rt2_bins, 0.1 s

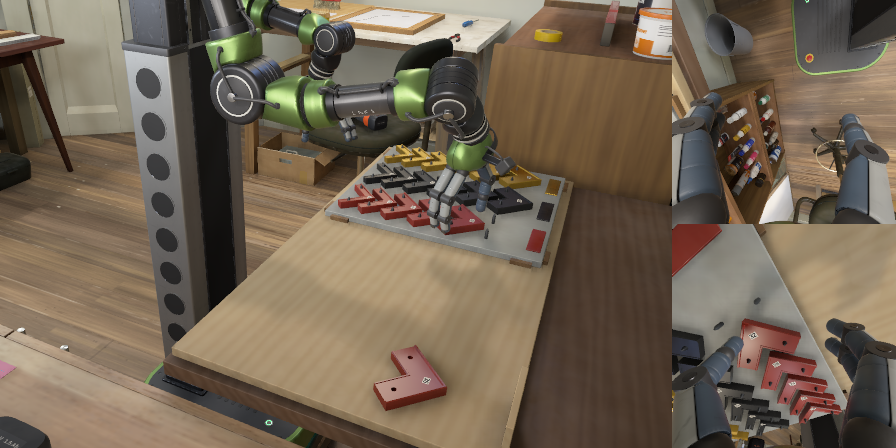R 552 -137 961, 0 0 -100, -43 -90 0, 92, tips 0 -55 145, 12 54 147, -12 54 147. L 136 203 917, 26 -10 -96, -94 22 -27, 126, tips 0 75 145, 12 -74 147, -12 -74 147. Base. Camera 713 -1052 1420, -35 81 -48, 91 41 3

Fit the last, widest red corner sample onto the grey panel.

0 130 108 128 128 128 128 68 128 128 128 128 128 128 128 128 128 128 128 128 128 128 128 0 128 128 128 128 128 128 128 128 128 128 128 128
